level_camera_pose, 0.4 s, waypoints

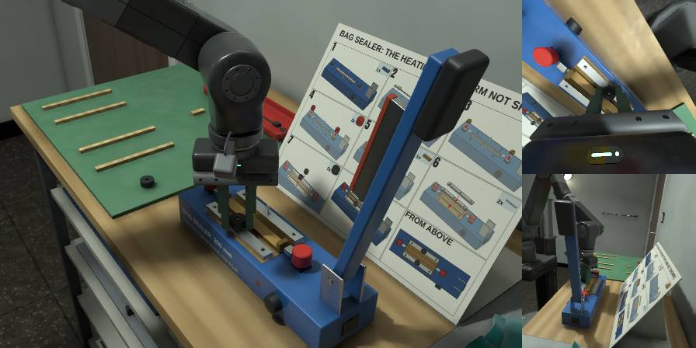R -29 491 622, 0 100 0, -100 0 1, 23. Base. Camera 571, 0 55 83, 100 -1 0
R493623406500600500400500501023 B500500500

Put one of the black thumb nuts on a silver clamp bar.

R493623406500600500434500575000
